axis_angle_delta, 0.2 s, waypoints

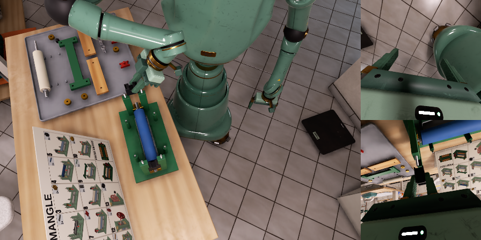R 376 -227 1061, 30 -58 -76, 89 46 0, 23. L 75 344 521, 1 0 -100, 0 -100 0, 110. Base. Camera 793 -5 1765, -41 -7 -91, -17 99 1

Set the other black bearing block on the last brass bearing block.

right position: 0.0 0.1 -2.1; rotation: -0.70 0.70 -0.16 0.1; gripper: 1.6
left position: 0.0 0.0 0.0; rotation: -0.31 0.95 0.01 0.5
base: 0.0 0.0 0.1
